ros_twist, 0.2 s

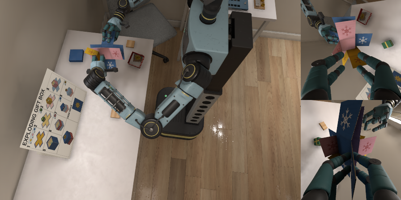R 532 -57 1073, 30 92 -26, 34 15 93, 0, tips 18 -4 130, 19 6 130, -19 5 130, -19 -5 130. L 518 130 1139, 16 -73 -67, -15 65 -75, 30, tips 19 23 131, 19 -23 131, -19 -23 131, -19 23 131. Base. Camera 220 677 2118, 3 -37 -93, -99 -13 2

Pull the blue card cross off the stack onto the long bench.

right_twist: {linear: {x: 0.000, y: 0.000, z: 0.000}, angular: {x: 0.00, y: 0.00, z: 0.00}}
right_gripper: {position: 0.000}
right_thumb: {thumb_x: 0.000, thumb_y: 0.000, thumb_z: 0.000}
right_index: {index_x: 0.000, index_y: 0.000, index_z: 0.000}
right_middle: {middle_x: 0.000, middle_y: 0.000, middle_z: 0.000}
right_ring: {ring_x: 0.000, ring_y: 0.000, ring_z: 0.000}
left_twist: {linear: {x: 0.035, y: -0.016, z: 0.051}, angular: {x: -0.21, y: 0.30, z: -0.03}}
left_gripper: {position: 0.031}
left_thumb: {thumb_x: 0.000, thumb_y: 0.000, thumb_z: 0.000}
left_index: {index_x: 0.000, index_y: 0.000, index_z: 0.000}
left_middle: {middle_x: 0.000, middle_y: 0.000, middle_z: 0.000}
left_ring: {ring_x: 0.000, ring_y: 0.000, ring_z: 0.000}
cmd_vel: {linear: {x: 0.000, y: 0.000}, angular: {z: 0.00}}
